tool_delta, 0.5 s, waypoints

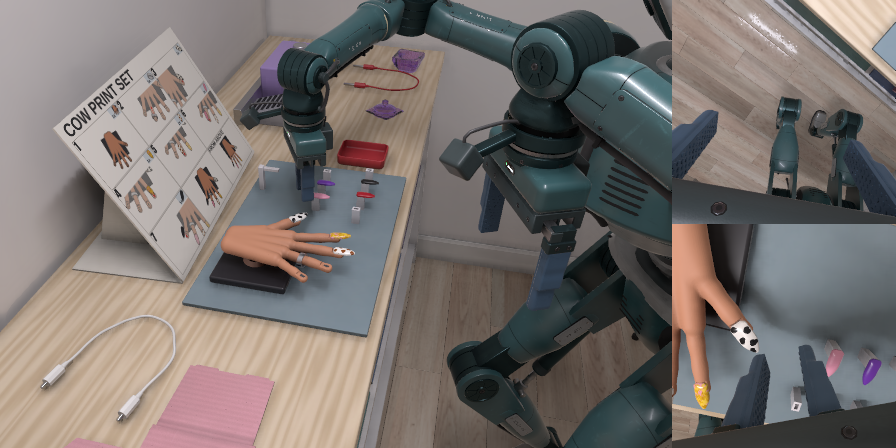R -46 573 866, 0 100 -1, -26 0 96, 27. L 182 389 469, 0 100 0, -19 0 98, 110. Base. Camera 666, 1 60 80, 100 -1 0

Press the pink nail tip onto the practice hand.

R469546517499500550500
